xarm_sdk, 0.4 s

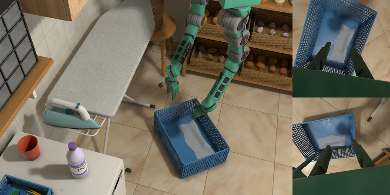R 221 29 446, 0 0 -100, 29 -96 0, 60. L 67 165 354, 12 -38 -92, -96 -29 0, 60. Base. Camera 691 1516 2218, -13 -64 -76, -98 20 0
right.set_servo_cartesian([221.5, 29.5, 446.2, 179.8, -0.1, 16.6])
right.set_gripper_position(494)
left.set_servo_cartesian([66.7, 164.7, 354.2, -179.8, -23.4, -73.2])
left.set_gripper_position(493)
base.move(0.0, 0.0, 0.0)

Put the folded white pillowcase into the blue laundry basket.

right.set_servo_cartesian([220.0, 31.6, 445.7, 179.9, -0.1, 16.6])
left.set_servo_cartesian([64.8, 166.8, 354.3, -179.9, -23.3, -73.2])
base.move(9.7, -67.0, -5.1)
